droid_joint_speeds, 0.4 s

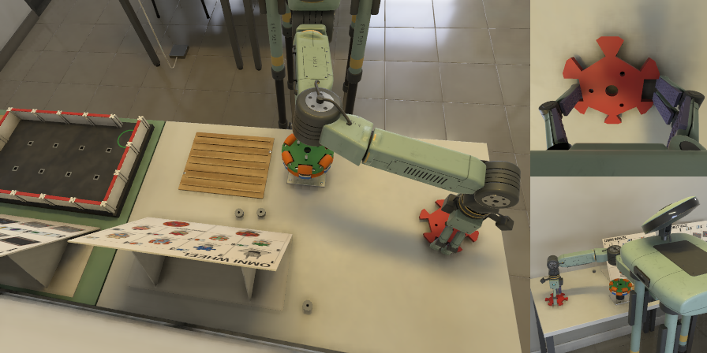R joints -1 97 -98 79 -81 84 9, 688 385 8, 0 0 -100, 94 -34 0, 108. Torso joints 614. Base. Camera 1018 71 838, -45 -18 -88, -17 98 -12

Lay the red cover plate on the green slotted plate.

[0.47, 0.18, 0.19, 0.60, 0.11, 0.10, -0.34, 0.18, 0.000, 0.000, 0.000, 0.000]
